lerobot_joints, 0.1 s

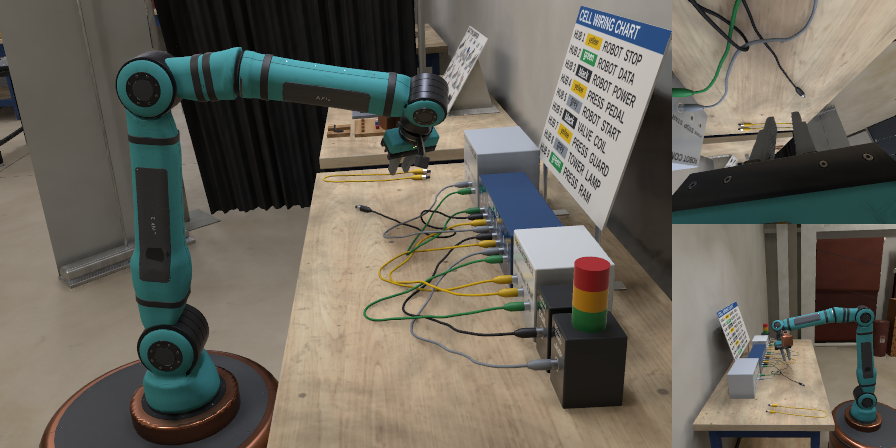R joints -3 1 101 34 96 -118, 598 152 137, -30 55 -78, -88 -48 0, 22. Base. Camera 674 -1350 608, -14 92 -37, 99 12 -8
{"j1.pos": -2.8, "j2.pos": 1.0, "j3.pos": 101.0, "j4.pos": 34.5, "j5.pos": 95.8, "j6.pos": -117.9, "grip.pos": 20, "forward.pos": 0.0, "left.pos": 0.0, "turn_left.pos": 0.0}

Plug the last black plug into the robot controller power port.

{"j1.pos": -5.1, "j2.pos": 2.1, "j3.pos": 100.1, "j4.pos": 31.3, "j5.pos": 100.4, "j6.pos": -125.3, "grip.pos": 20, "forward.pos": -0.1, "left.pos": 0.1, "turn_left.pos": 0.0}
